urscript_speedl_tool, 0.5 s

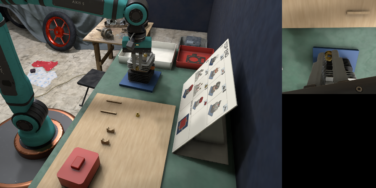R -15 490 786, 0 100 0, -100 0 3, 12. Camera 1442, 0 63 77, 100 0 0

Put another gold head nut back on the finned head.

speedl(in_tool([-0.151, 0.000, -0.063, 0.01, 0.00, -1.89]), a=5)
rq_move(240)
